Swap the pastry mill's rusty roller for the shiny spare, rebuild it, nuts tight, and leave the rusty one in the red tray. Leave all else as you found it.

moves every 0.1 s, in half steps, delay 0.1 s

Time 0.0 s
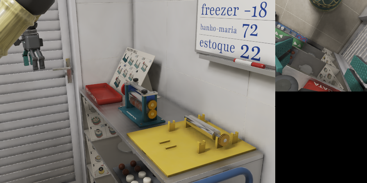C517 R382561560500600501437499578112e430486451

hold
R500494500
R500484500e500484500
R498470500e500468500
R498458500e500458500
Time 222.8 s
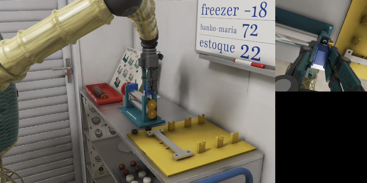C517 R516584552500600500542500409028e492488441

hold
R498500500
R500502500
R500508500
R500512500
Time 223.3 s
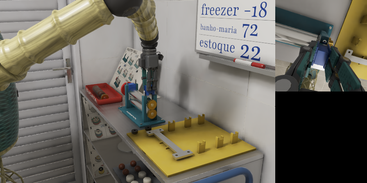C517 R516585551500600500542500409028e492489441

hold
hold
hold
R498510500
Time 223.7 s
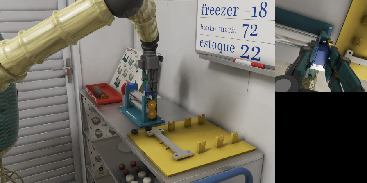C517 R516586551500600500542500409028e493489441

R498524500
R500536502
R500538502
R500530500
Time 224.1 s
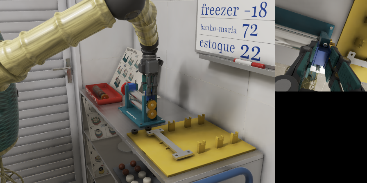C517 R516592551500600500542500409028e494491442

R498516500
R498506500
hold
hold
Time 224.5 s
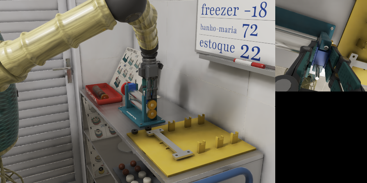C517 R516595551500600500542500409028e494492443

R500502500500500500516
hold
hold
hold
R500488500
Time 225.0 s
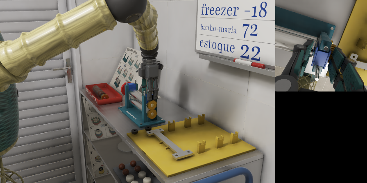C517 R516595551500600500542500409044e495492443

R500472500
R498448500
R498426500
R500426496
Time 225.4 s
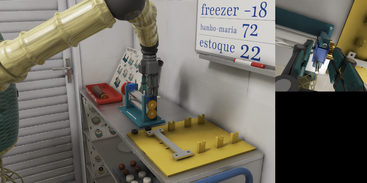C517 R516587551500600500542500409044e492488440

R502444490498496500500
R504468480498488500500
R506482474500478500500
R509490464500468500500
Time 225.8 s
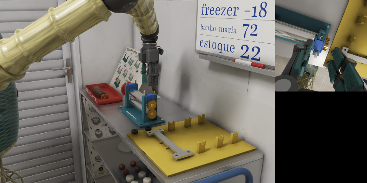C517 R517576548500600500547500412044e490486435

R511494456500464500500
R511498452500462502500
R511500450498462502500
R511502450498462500500
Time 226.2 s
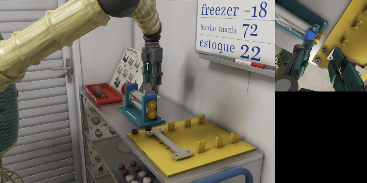C517 R519575538500600500570500428044e491490424

R511500452500464500500
R511498450500464500500
R511498450500462500500
R511500452500462500500
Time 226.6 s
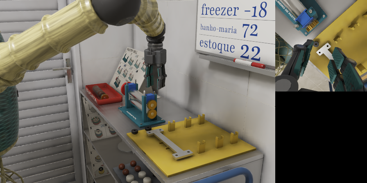C517 R522575529500600500585500448044e490493416

R513500452498462500500
R511498452498464500500
R511498452500464500500
R511498450500462500500
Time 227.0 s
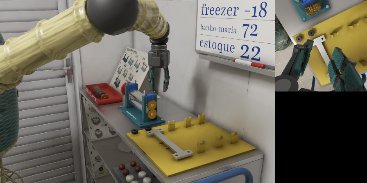C517 R525575516500600500597500477044e488499403

R511500450498462500500e493528456
R511500452498462500500
R511500452498464500500
R511498452500464500500
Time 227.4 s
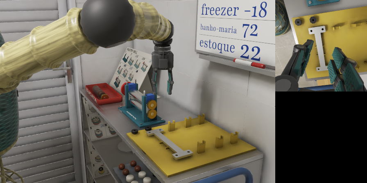C517 R528576505500600500600500506044e486504393

R511500452500462500500
R509504456498464500500
R509508466498468500500
R506518476500476500500
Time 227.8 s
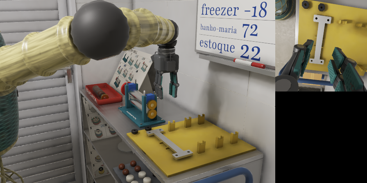C517 R530576495500600500594500533044e483509385

R504532480500488500500
R502556486498496500500
R500586494
R498604500500500500500
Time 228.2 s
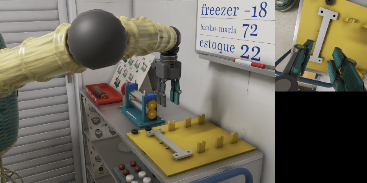C517 R531586491500600500591500542044e483513383

R500606502
R498592500
R498564500e510526504
R498536500
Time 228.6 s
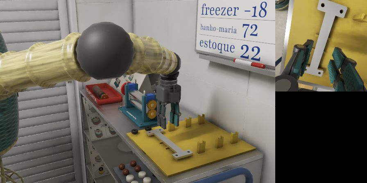C517 R531608491500600499591500541044e486519385

hold
hold
R498498502
hold
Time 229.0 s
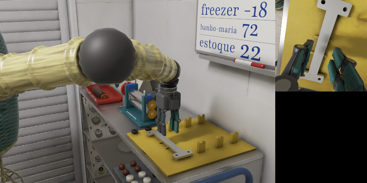C517 R531611491500600500591500541044e486520385

hold
R498512502
R498526502
R498542502
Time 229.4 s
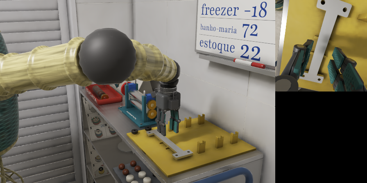C517 R531613491500600500591500541044e487521386

R500550502
R498540500
R498524502
R498510500
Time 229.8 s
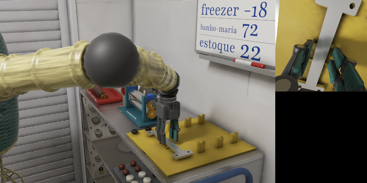C517 R531622491500600500591500541044e489523387

hold
hold
R498500502500500500473
hold
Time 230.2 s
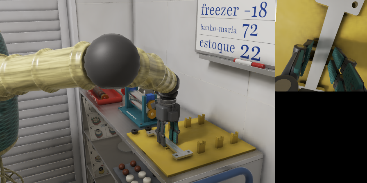C517 R531622491500600500591500541044e489523387

hold
hold
hold
hold
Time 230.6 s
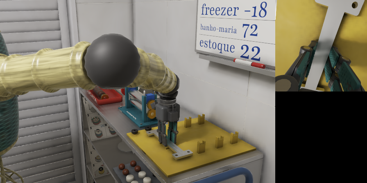C517 R531623491500600500591500541028e489523387

R500486500
R500472500
R498464502
R498466502
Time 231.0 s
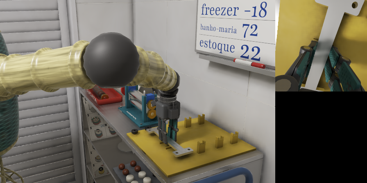C517 R531618491500600500591500541028e488522386

R500478502
hold
hold
R496482512
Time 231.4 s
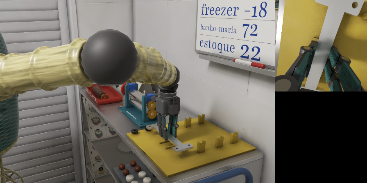C517 R531616491500600500591500541028e487521386

R490462526
R485438542
R483420556
R481410562
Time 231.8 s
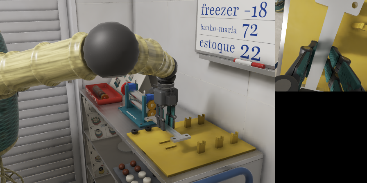C517 R529606498501600500591499541028e488518389

R479410566e509460544
R479412568
R479418572
R475428582
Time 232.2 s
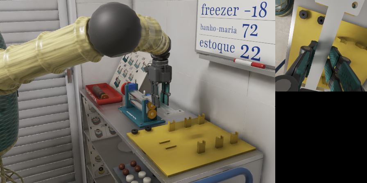C517 R524585514500600500591500541028e490506402

R470442591
R470462597
R470474601
R468486603
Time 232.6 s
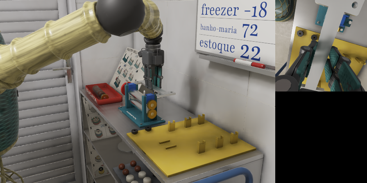C517 R518575535500600499591500541028e493497420

R466490605
R466492605
R466492607
R468494605
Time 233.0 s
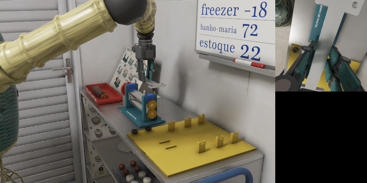C517 R510574559500600499591500541028e495493443

R470500595
R477522572
R485544544
R494548520
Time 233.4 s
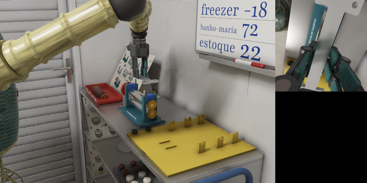C517 R505577574500600499591500542028e495492457

R500534504
R500518498
hold
hold
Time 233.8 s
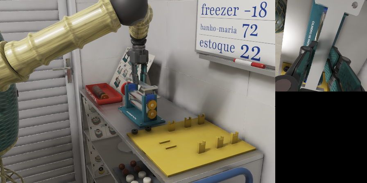C517 R505583575500600500591500541028e496496460

hold
hold
hold
R500498498
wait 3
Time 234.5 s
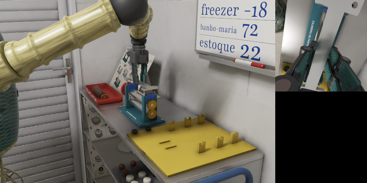C517 R505583575500600500591500541028e496496460

R498500502
R498502502
R498506500
R498510500
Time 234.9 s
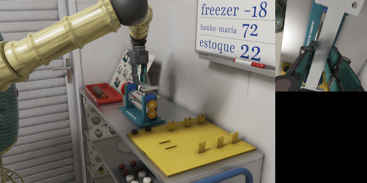C517 R505584575500600500591500541028e496496460

hold
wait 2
R500498500
hold
R500506500
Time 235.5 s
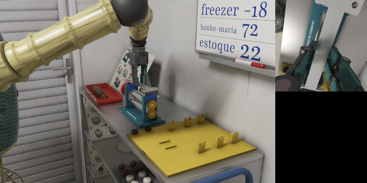C517 R505585575500600500591500541028e496496460

R498518500e506516500
R498524500
R500522500
R500514500
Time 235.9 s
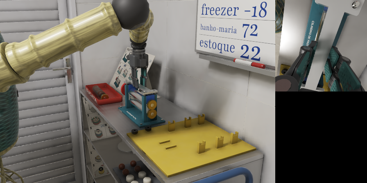C517 R505589575500600500591500541028e497499460

R498506500
hold
hold
R498504500500500500516
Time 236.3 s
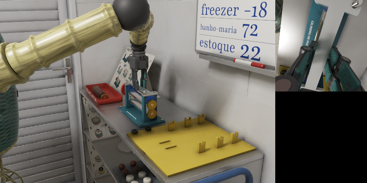C517 R505590575500600500591500541028e498500461

hold
hold
hold
R500496500
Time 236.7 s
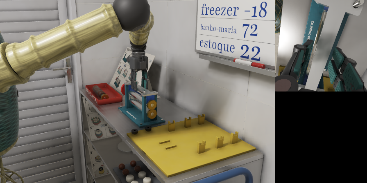C517 R505591575500600500591500541044e498500461

R500482500
R500466500
R500454494
R500450486500498500500
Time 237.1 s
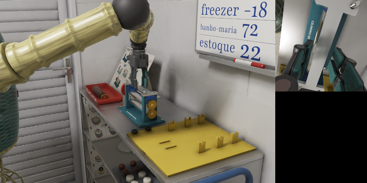C517 R505587575500600500591500541044e497498460

R502462480500488500500
R504480474500478502500
R507494464498470502500
R509500456498466500500
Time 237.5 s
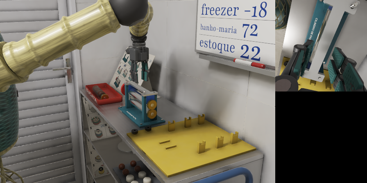C517 R506579570500600501586500552044e497496452

R507502448500464500500
R507502446500464500500
R509502446500464500500
R509502448498466500500
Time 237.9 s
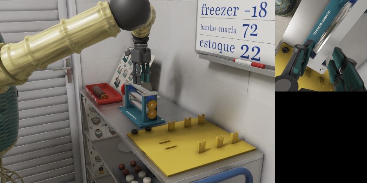C517 R508580559500600501568499573044e497499440

R507502448498464500500
R507500448500464500500
R507502450500464502500
R507504450498466502500
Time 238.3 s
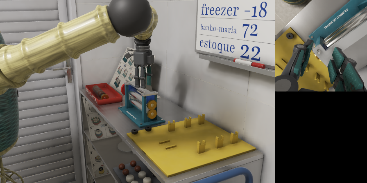C517 R510580547500600501546499589044e497502428

R507510454498466500500
R507512458500464500500
R505516462500464500500
R505520466498468500500
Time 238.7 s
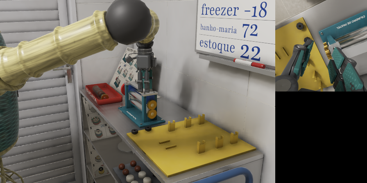C517 R511582537500600501521500598044e496506419

R505522472498478500500
R504526474500486500500
R503550470500488500500
R505576464500488500500
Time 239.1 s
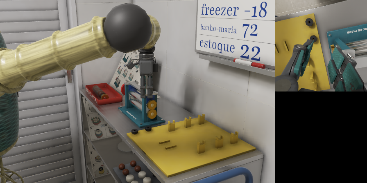C517 R512588530500600500505500600044e496511413

R505592472500488500500
R502592482500490500500e510546490
R500572490500492500500
R500546492500494500500
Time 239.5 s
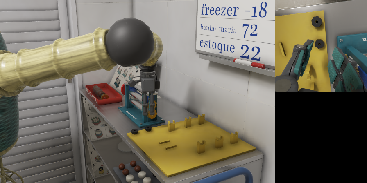C517 R513606525500600500497500600044e498518411

R498522496
hold
hold
hold
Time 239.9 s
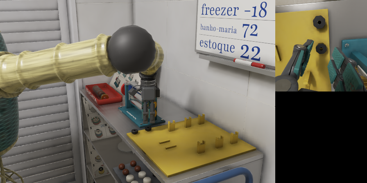C517 R513612524500600500494500600044e498521410

hold
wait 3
R498512502
R498528502500498500500
R498544502
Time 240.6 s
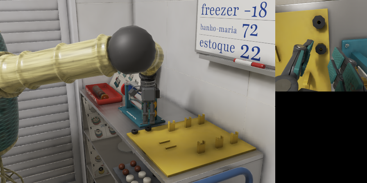C517 R513615524500600500494500600044e499522411

R498548502
R498540500
R500524500
R498510500
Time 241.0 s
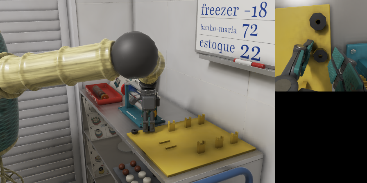C517 R513624524500600500494500600044e500525413

hold
hold
R500498500500500500470
hold
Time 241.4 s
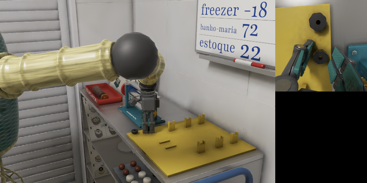C517 R513624524500600500494500600040e500525413

R500500502
hold
hold
R498500500
hold
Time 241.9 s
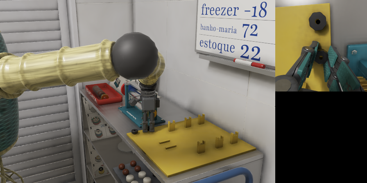C517 R513624524500600500494500600023e500525413

hold
hold
R500486500
R500472500
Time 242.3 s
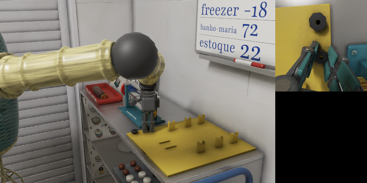C517 R513623524500600500494500600023e500525413

R498466502
R498470502
R500482502
hold
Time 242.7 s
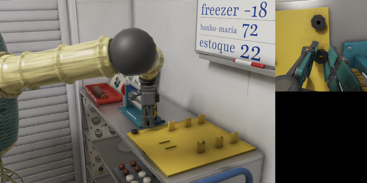C517 R513617524500600500494500600023e499522412

hold
hold
R498482504
R498462510500498500500
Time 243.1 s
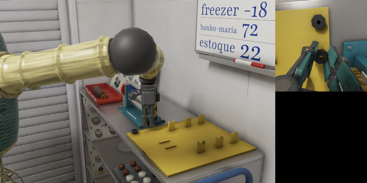C517 R513616525500600500494500600023e499522412

R496436518500494500500
R496416526500494500500e496470510
R493404530498494500500e496466514
R493402530498492500500
